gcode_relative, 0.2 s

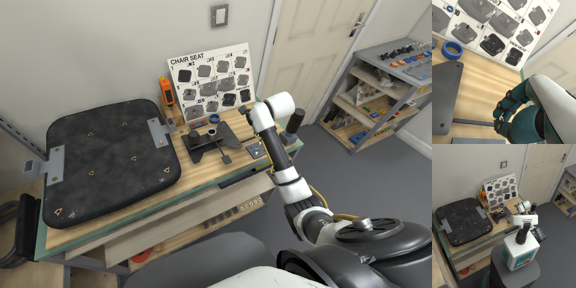R 522 -371 140, 6 -3 -100, 96 -28 6, 1, tips 14 38 125, 24 52 125, 6 55 126, -10 42 59, -21 41 54. Base. Head -20 50. Camera 72 -30 677, 59 -22 -78, -34 -94 0

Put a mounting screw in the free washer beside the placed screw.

G91 G1 X22.9 Y17.6 Z2.6 A0.4 B0.0 C6.9 S0.0
M100 (thumb) 0.6 -1.8 0.8
M100 (middle) 0.1 -0.2 -1.0
